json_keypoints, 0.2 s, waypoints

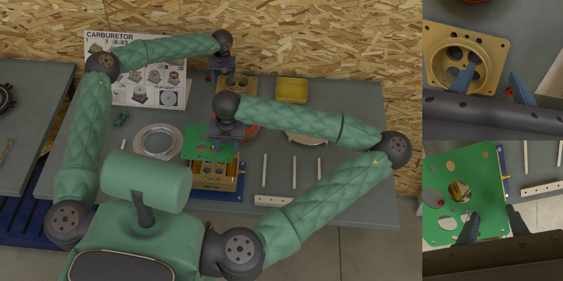R 472 -132 223, 0 0 -100, 9 -100 0, 48. L 958 -19 66, 0 0 -100, -9 100 0, 62. Base. Camera -575 -334 1512, 63 15 -76, 21 -98 -2
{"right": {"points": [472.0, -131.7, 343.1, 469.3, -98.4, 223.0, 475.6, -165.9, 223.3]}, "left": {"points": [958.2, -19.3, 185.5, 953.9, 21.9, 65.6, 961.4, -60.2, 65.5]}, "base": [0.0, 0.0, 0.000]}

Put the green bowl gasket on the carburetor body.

{"right": {"points": [481.0, -140.4, 341.1, 477.9, -111.9, 221.1, 482.9, -169.5, 221.2]}, "left": {"points": [957.7, -18.7, 185.8, 953.4, 22.2, 65.8, 960.8, -59.2, 65.7]}}
